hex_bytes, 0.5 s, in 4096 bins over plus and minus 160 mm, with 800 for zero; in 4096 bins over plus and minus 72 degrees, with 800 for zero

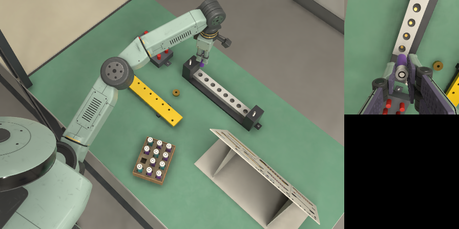R 160 1205 823, 0 100 0, -42 0 -91, 16. Base. Camera 1367, 3 90 43, 100 -3 0

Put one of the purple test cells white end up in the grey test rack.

814806A75800800800E95800800800
